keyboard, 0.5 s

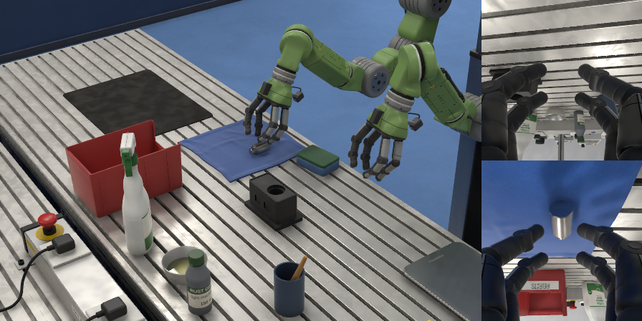R 16 998 1752, -40 87 -30, 60 0 -80, 35, tips 18 -26 147, 18 25 147, -18 25 147, -18 -25 147. L 245 913 1439, -39 90 -19, 43 0 -90, 33, tips 18 25 147, 18 -24 146, -18 -24 146, -18 24 146. Camera 1055, -2 52 85, 100 3 0

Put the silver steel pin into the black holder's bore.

R> a15 f6 s11 i11 l15 z5
